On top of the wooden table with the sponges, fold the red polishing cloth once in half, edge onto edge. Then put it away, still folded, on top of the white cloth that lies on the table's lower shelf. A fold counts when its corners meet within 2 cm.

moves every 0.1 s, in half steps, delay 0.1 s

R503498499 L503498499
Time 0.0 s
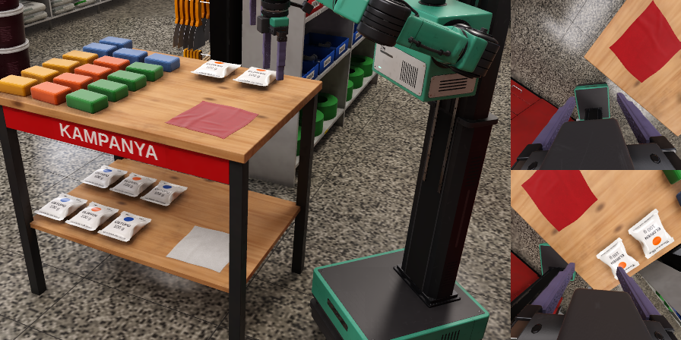C529 R511623689500600500465500594080e580574715 L520627599500600500465500594080e575579550

R501502494500502500500 L503500499499504502500
R498512486500508500494 L504504500498512504492
R489526473500516500500 L506510501498522508500
R480540458500524500496 L505516503498536514493
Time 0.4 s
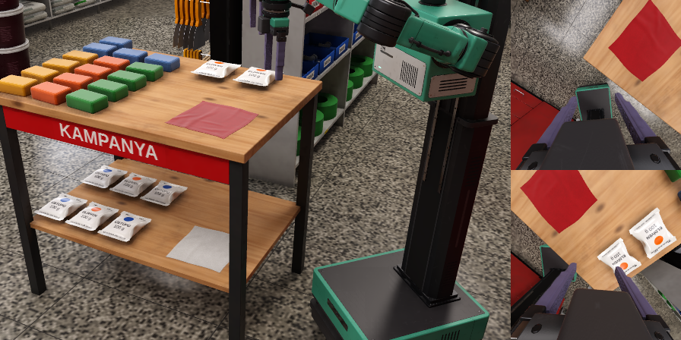C529 R510625687500600500469500595074e579574714 L520628600498600499471500596072e575579550

R473550445500532500500 L505520503498546519500
R470558437499536502495 L506522505500552520492
R469562435499538502500 L508522506501554521500
R469560435499538502495 L508524506503554521493e515516458
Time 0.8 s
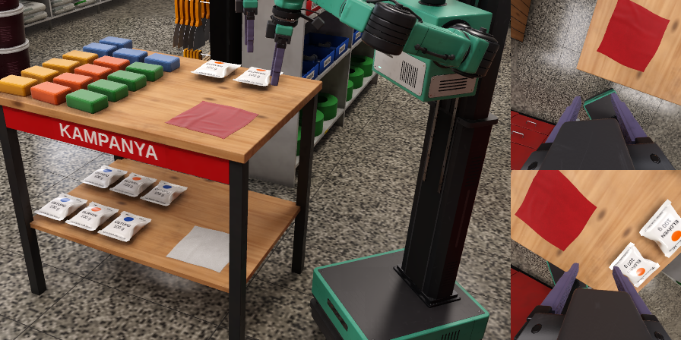C529 R504637675501600500492500600065e571573710 L521633601485599501505500600057e577582543

R467560434498538504500 L508524506503554521500e518518456
R467562434498538504495 L508522506506556520493e518528456
R466562436498538504500 L506524505509556519500e521534455
R467562434498538504496 L506524505512554517495e526534453
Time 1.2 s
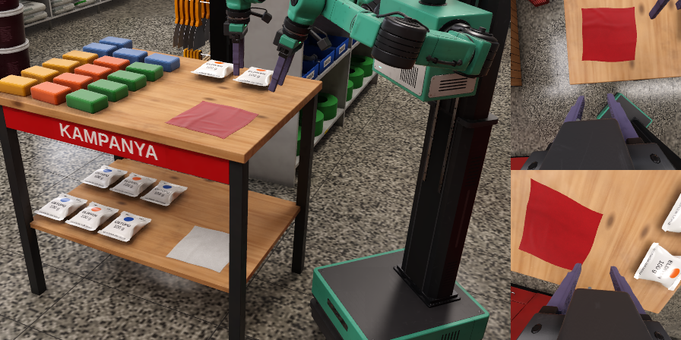C529 R496650662501600501520499598055e559569699 L522638602472595514545500589043e580586534

R470560437498536504500 L507522503513550515500
R473560445498532504500e452528451 L507518503511544514500
R479560459497524501500 L506514505508534511500
R487556476497514501500 L505508504506522505500
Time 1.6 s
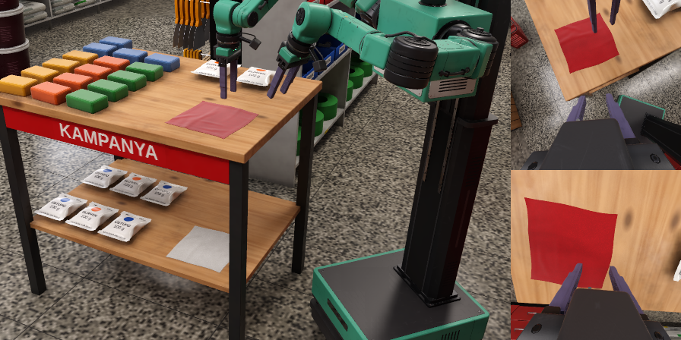C529 R490664649501600501544499590051e548572686 L523643603470590532573500568038e586593525

R494544489498508504500 L504502502504510502500
R500528496 L503500499502504501497
R503514499 L504498500500500500497
R503504499
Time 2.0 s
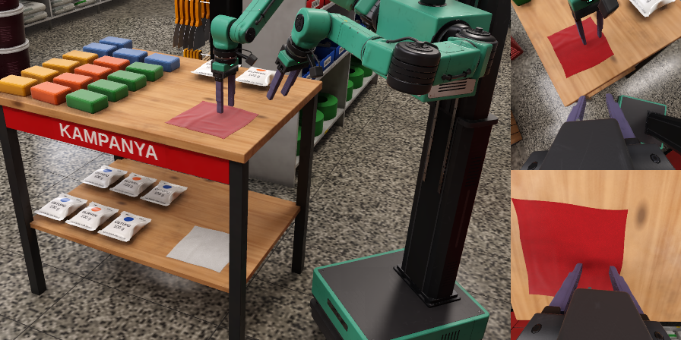C529 R488672647500600500548500587051e544576682 L523644604471589536578500562035e587595524

hold
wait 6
R504496500 L505498498
hold
hold
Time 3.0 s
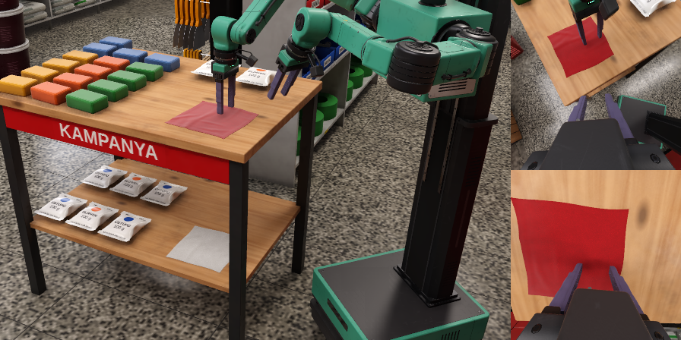C529 R488673647500600500548500588051e544576682 L523643604471589536578500563035e587595524

hold
hold
R503506499
R503518499
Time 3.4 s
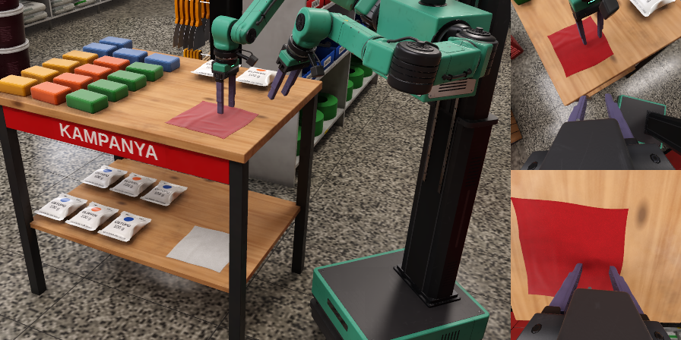C529 R488673647500600500548500588051e544576682 L524643604471589536578500563035e587595523

R502520501
R502512501
R503506499
R503508499500500500497
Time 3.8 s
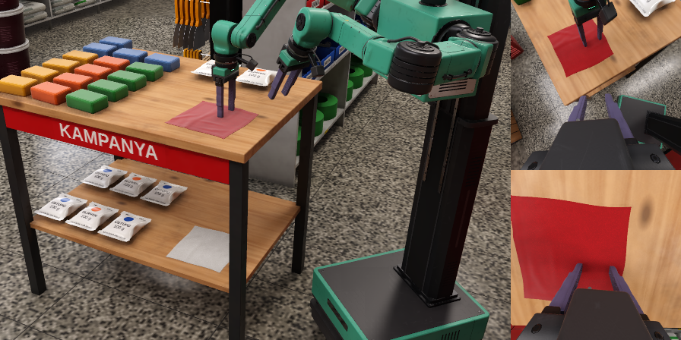C529 R488676647500600500548500588051e543577682 L524643603471589536578500563035e587595523

R505506503500502500509
R509504504500504500500
R515504511498508499500
R525504518499514497500
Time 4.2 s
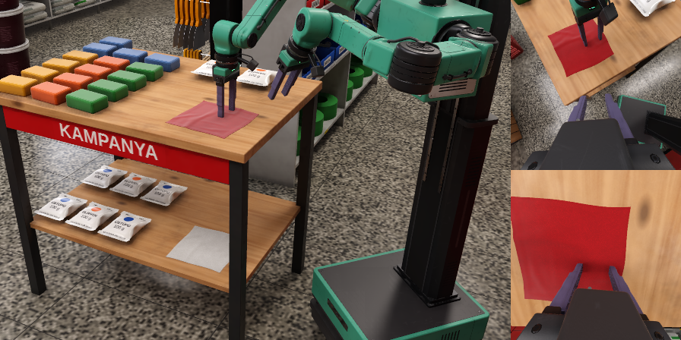C529 R489676647499600500550500587050e543577682 L524643603471589536578500563035e587595524

R533504524501520498500
R537504529500524500500
R538504531500526500500
R539504529500528500500
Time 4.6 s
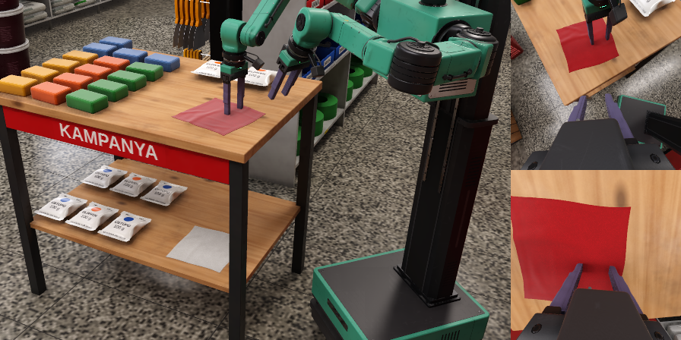C529 R495676652499600500562500578050e547575687 L524643603471589536578500563035e587595523

R537504529501526498500
R533504524499522497500
R526504519500516500500
R520504514500512500500
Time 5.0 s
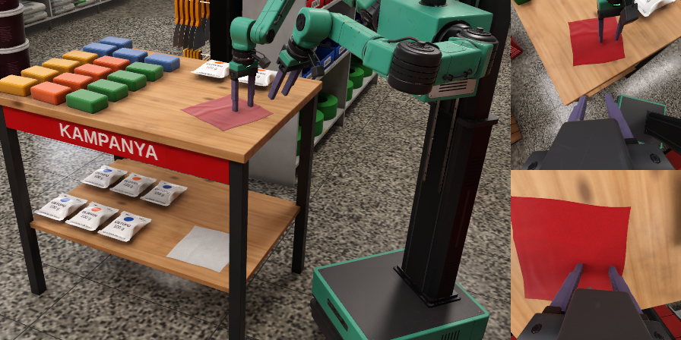C529 R501676658500600500575500566050e551572692 L524643603471589536578500563035e587595523

R514504509
hold
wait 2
R505496503 L500500504
R503486504500500500497 L497504512
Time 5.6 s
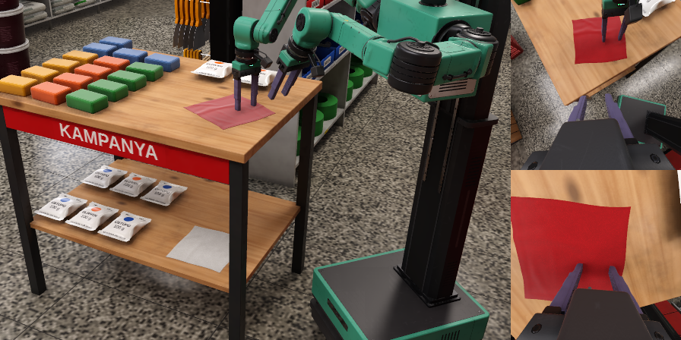C529 R503676659500600500577500563050e553571693 L524643603471589536578500563035e587595524

R490470507 L488514525
R474458512502502501490 L479522541
R451460524504502502500 L469536563502502501500
R431470534504502502496 L457546582
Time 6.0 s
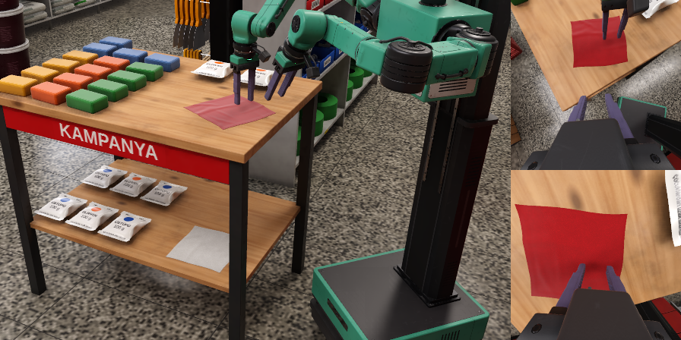C529 R500670661499600500578500563040e554570694 L521646609472589535578500563035e583597528

R425480538504502502500 L449554595e447520590
R431488534 L449558600
R451500524503500504500 L457558588
R474512514 L465558570
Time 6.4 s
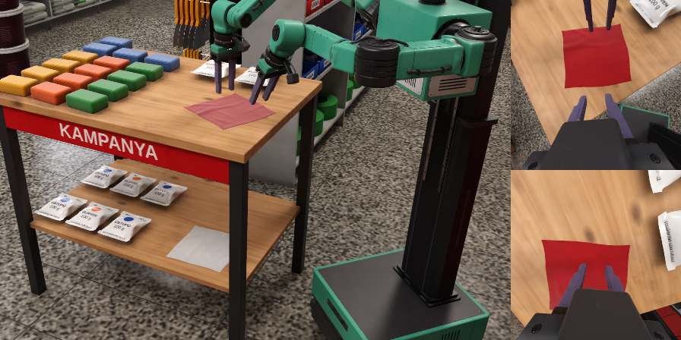C529 R485666668499600502579499562036e549574691 L510658628473589536579499562035e572601547

R489524506 L480552544
R496532503 L491548520501500503500
R498530499502500501500 L497534507
R501520498 L499522502
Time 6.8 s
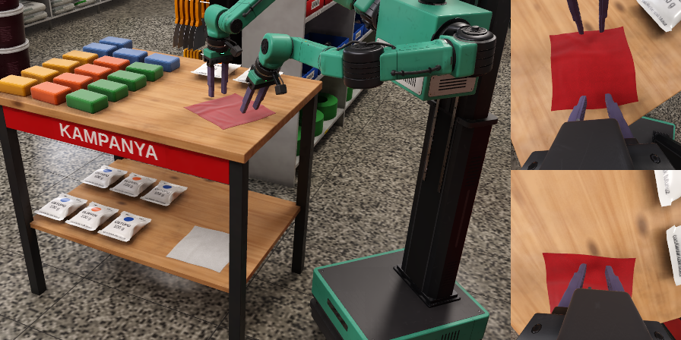C529 R481671671498600503579500562036e546577689 L505670639472589536579499562035e570608560

R503508499 L503510499
hold
R504498500
hold
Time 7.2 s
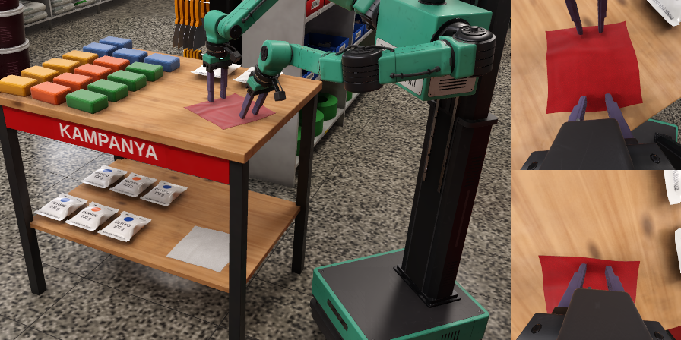C529 R480674671498600504579499562036e545579688 L505673639472589536579500562035e570610561

R501498498 L502500496
R494502493499498502500 L500504491499498502500
R490508489499496502500 L502508486499496502500
R493510490 L503508488
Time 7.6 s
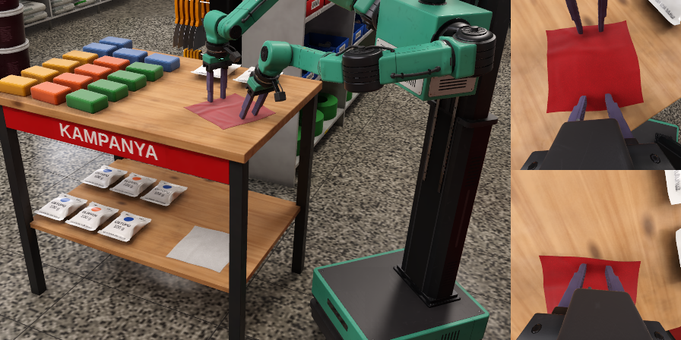C529 R480674670497600503578500562036e545579687 L505674639471589536578500562035e570610560

R499510493 L503508495
R504510497 L501506498
R503508499 L500508500
R502506501
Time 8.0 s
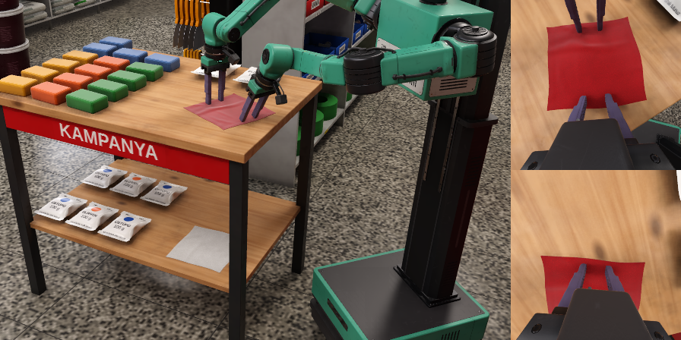C529 R479676669497600504577500563036e543580686 L505675637470588536577501563035e570611559

R502506501500500500490 L501506498498500499490
L501506498498500499490
L501506498498500499490
R502504501
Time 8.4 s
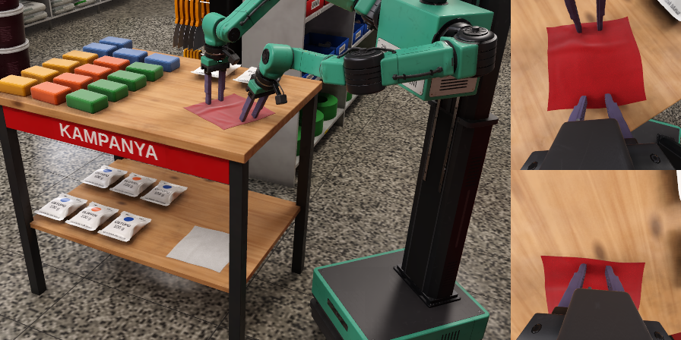C529 R479676669497600504577500564036e543580686 L505675637470589536578501563025e570611559

R502504501500500500490 L501506498500498500491
R502504501500500500490 L501506498500498500490
hold
hold
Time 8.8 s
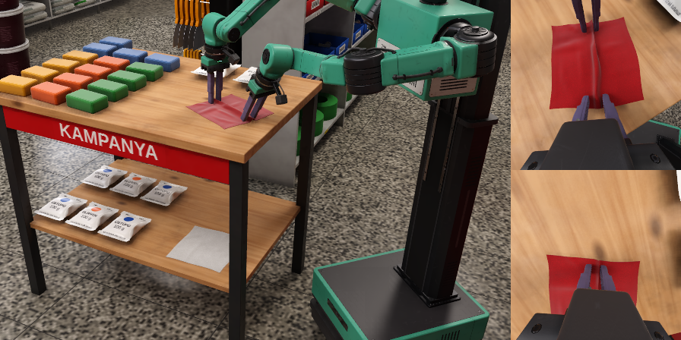C529 R479676669497600504577500564017e543580686 L505675637470588536577501564020e570611559

R502504501500502500492 L503506499498500499494
L503504499
R503506499500500500495 L503504499499500497495
R503504499 L503506499501500498495
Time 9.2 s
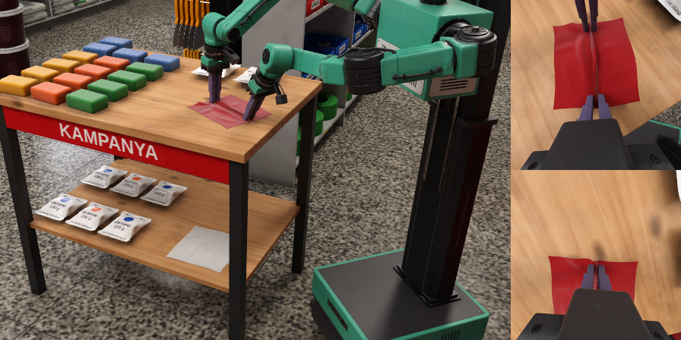C529 R479676669497600503578500563008e543580686 L505675637470588535577501564009e570611559

R502504501
hold
hold
hold
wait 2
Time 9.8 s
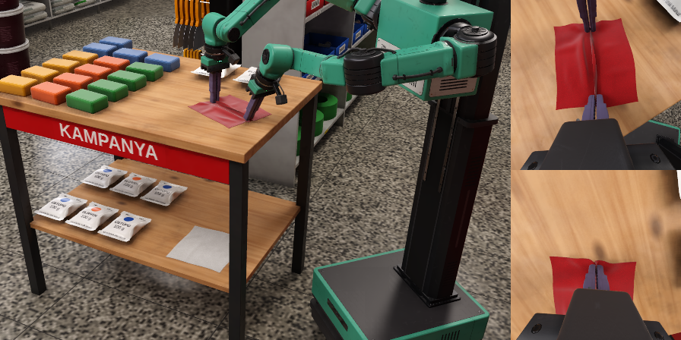C529 R479676669497600503577500563002e543580686 L505675637470588536577500564002e570611559

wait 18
R502506501
hold
R502504501
hold
hold
hold
hold
hold
hold
hold
hold
hold
hold
hold
hold
hold
hold
hold
hold
hold
R502506501
hold
R502504501
L503508499
hold
hold
R500496500 L501498498
R498484499 L499486497498502499500
R497462496 L498464495498502499500
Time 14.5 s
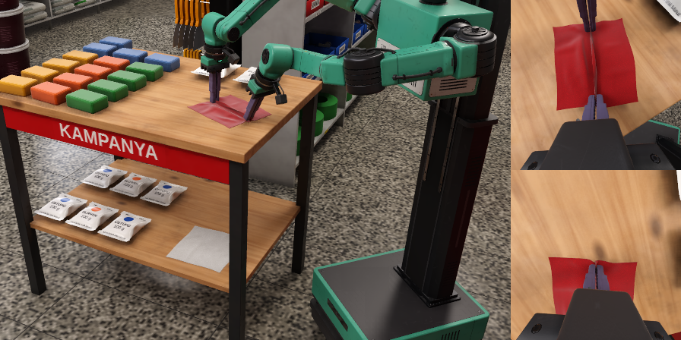C529 R478675669497600503577500563002e543580686 L504674637470589536577500564002e570611559

R498442495 L499444493
R494428493 L496430489
R489426490 L493428488499500497500
R486432487 L489432486
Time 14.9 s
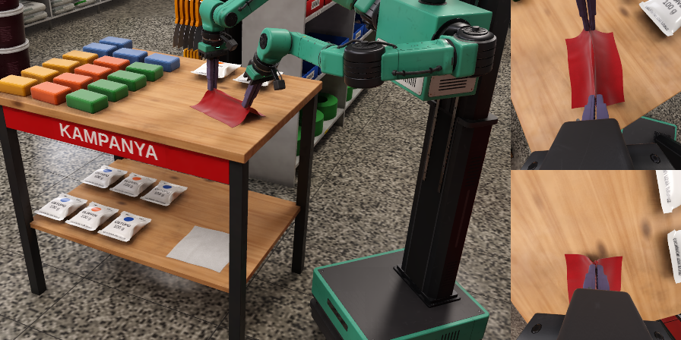C529 R477663668497600503577501563002e545577687 L503662636471589535578500563002e570606558

R486442487 L489442486
R492456489 L492456489
R496470494 L495472491
R499484497 L500484496
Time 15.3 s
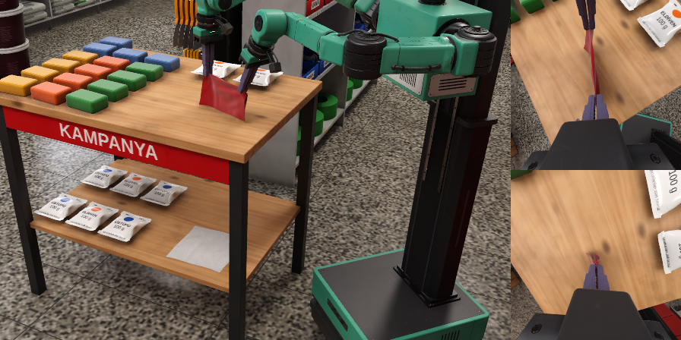C529 R474652665497600503577500563002e545574684 L500652634472589535578500563002e569601558

hold
L503498499
hold
hold
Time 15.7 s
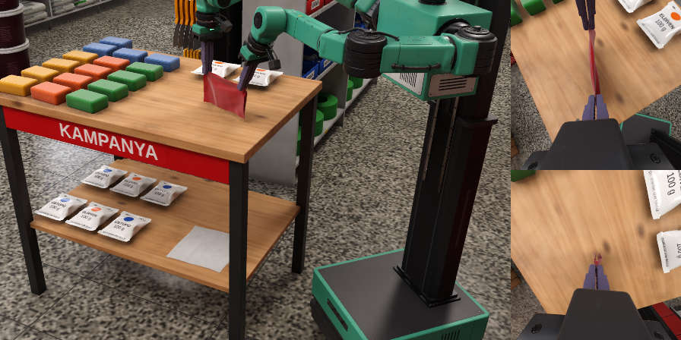C529 R473651665497600503577500563002e545573684 L500650633472589535578500563002e569600559

hold
hold
hold
L505500498
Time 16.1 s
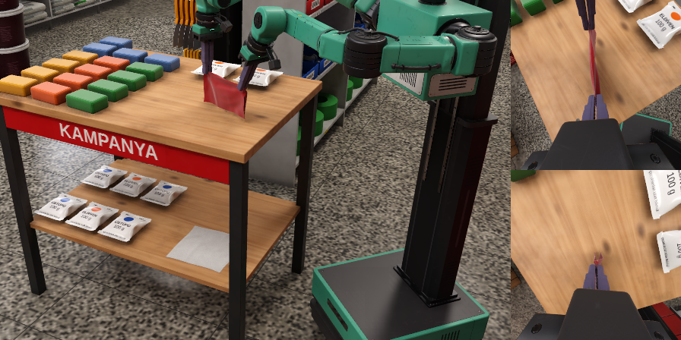C529 R473651665497600503577500563002e545573684 L500650633472589535578500563002e569600559

R509504504 L510504502
R515512511 L516512508
R526524521498500504500 L527524517502500501500
R536534528497500505500 L536536526e499512497
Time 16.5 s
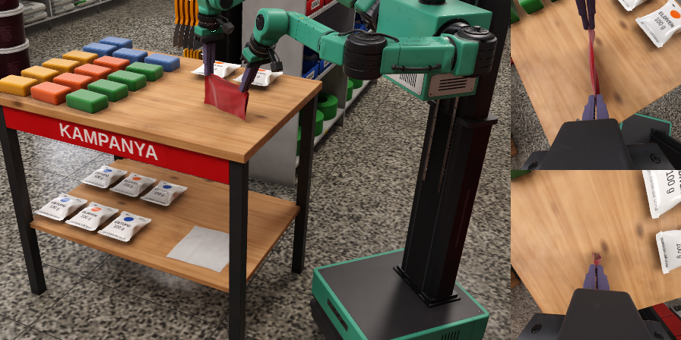C529 R475653667497600503577500563002e546573685 L502653635472589535578500563002e569601558

R544544534497500505500e528508548 L545546532503498499500
R547552537496500505500e528508548 L547552535504498497500
R545552536496500505500 L546552535
R544550534497500505500 L547552533
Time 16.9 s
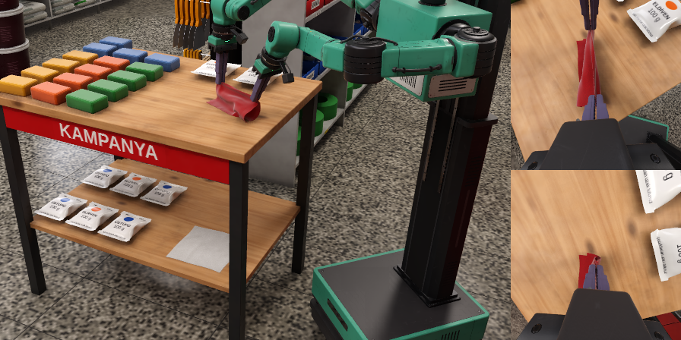C529 R484663674493600500577505563002e552574696 L510663642472589537577498564002e569604558

R541540530497500505500 L542542528502500496500
R536530526 L536532526
R525520518499500502500 L527522517
R516512512499500502534 L519512511500502500534
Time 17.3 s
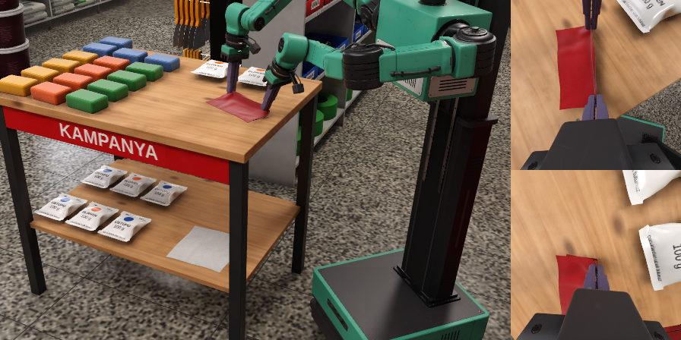C529 R492672680490600498577509563002e559578705 L518671648473589537577496564002e570609560

L511506505
hold
hold
hold
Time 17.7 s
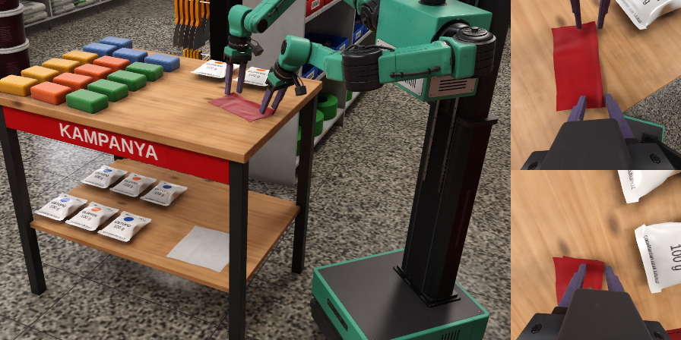C529 R493673681490599498577510563036e561578707 L519673649474589537577496563036e570610561

hold
R504492497503500499500 L503492499
R500486496506500496496 L501486498499500502500
R489482490510500493500 L496480494498498504500
R478482481515500492488 L492480489497498505500
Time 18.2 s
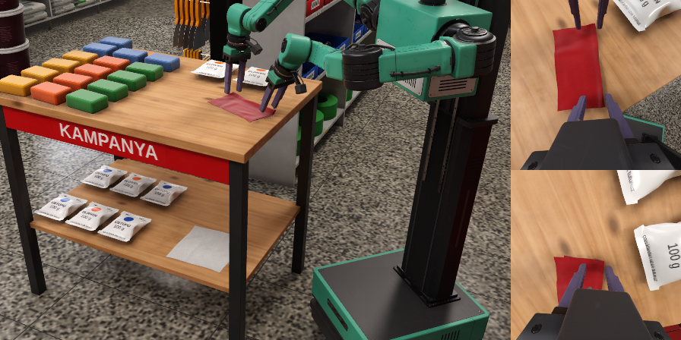C529 R492671681492600501577506563032e560577705 L519671649473589537577497563036e570609561

R463488470523500489500 L484488482496500503500
R454498461526500488496 L479496479
R458508458521500488500 L480506482
R466514464516500490500 L487514485
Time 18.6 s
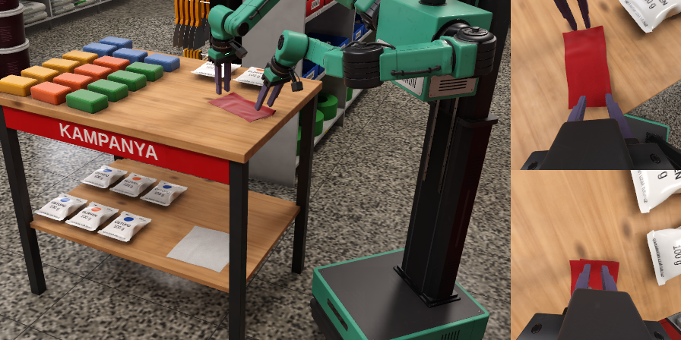C529 R484670674501599517577489563020e548576690 L515669646471589535577499564036e570608560

R481514480509498495500e469534457 L493514490
R493510490504498500500e485524484 L498510495
R500504500502500501500e494514495
hold
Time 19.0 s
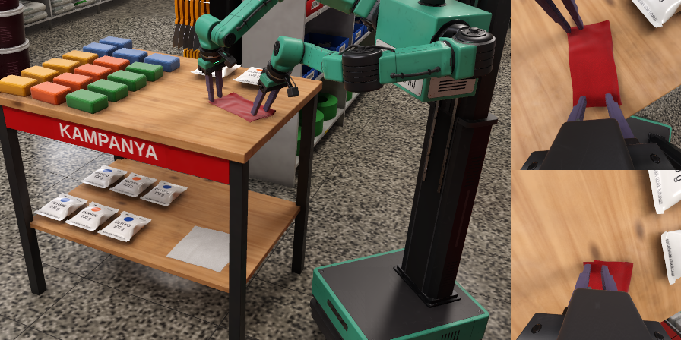C529 R479673670505597523576481562020e540582679 L513672644471589535577499564036e570609560

L503498499
hold
R503498499 L503500499
R501502498 L502504501
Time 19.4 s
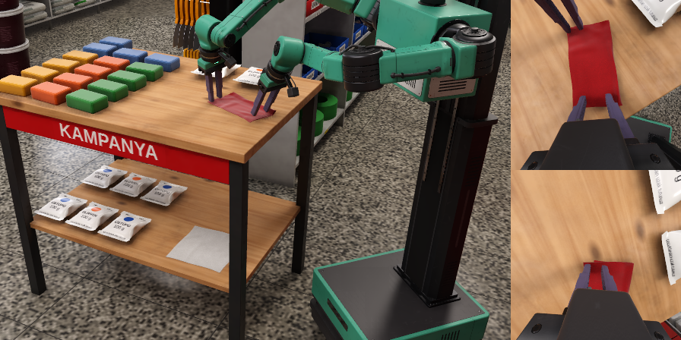C529 R479673670505597523576481562020e540582679 L513672644471589535577499564036e570609560

R501504498499500502500 L502508501499500502500
R502506496 L503506499
R503508499 L504504500
hold
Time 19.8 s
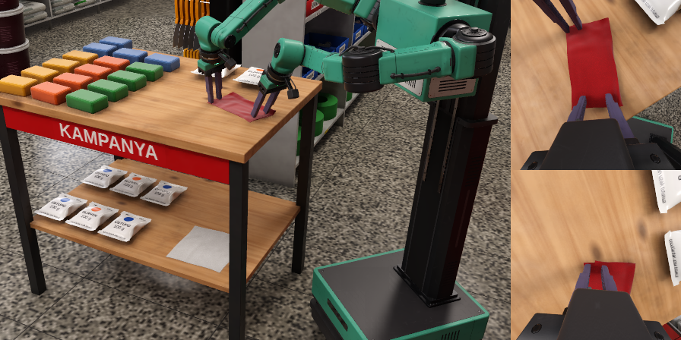C529 R479674670504597523576482562020e540583679 L513674644471589535577500564036e570610560

R503506499 L501500498
L499500497
R503504499 L498502499
R505504503 L500502500
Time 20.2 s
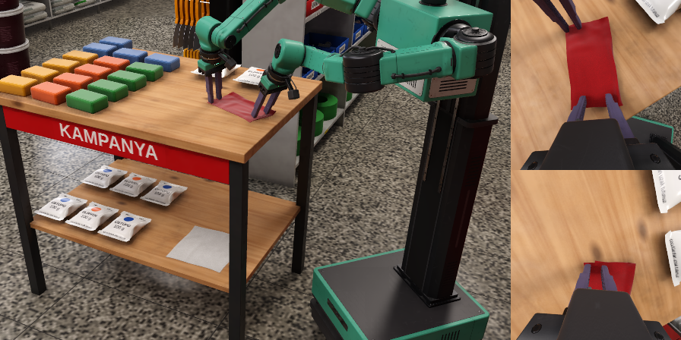C529 R479674670504597523576483562020e540583679 L513674644471589535577500564036e570610560

R507504503
R510504507 L501502498
R511504510
R513504510
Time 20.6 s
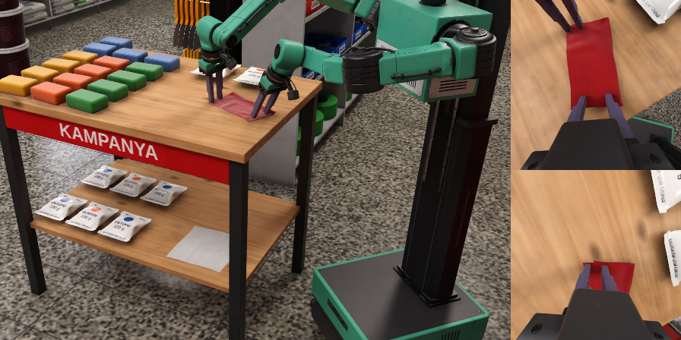C529 R480674671503597522576483563020e540582680 L513674644471589535577500564036e570610560

R511504510
R512502508
R510502507
hold
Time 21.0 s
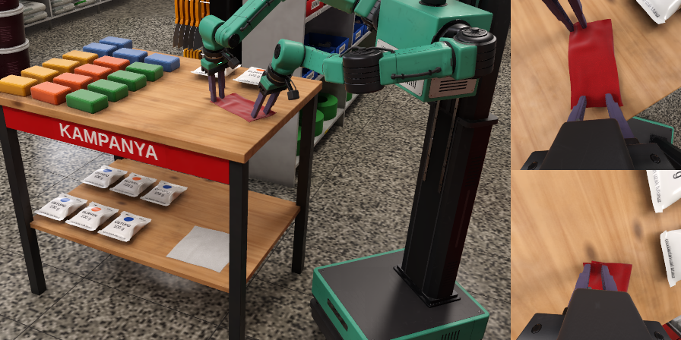C529 R481674672503597522576483563020e541582682 L513674644471589535577500564036e570610560

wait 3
R505504503503500499503
R507502503
R510502507501500498506
R512504508
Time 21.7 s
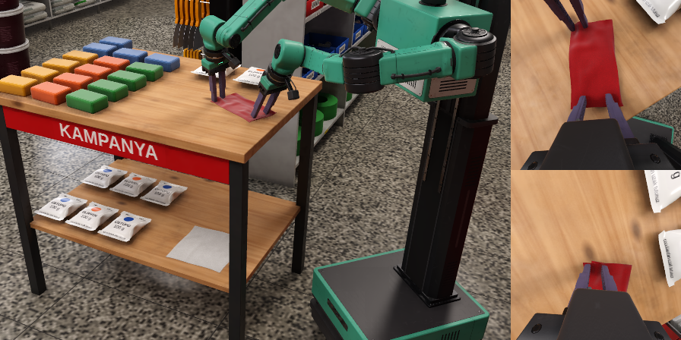C529 R482674673503597523576483562022e542581682 L513674644471589535577500564036e570610560

R511504510501500498504
R513502510
R514502509
R512504508
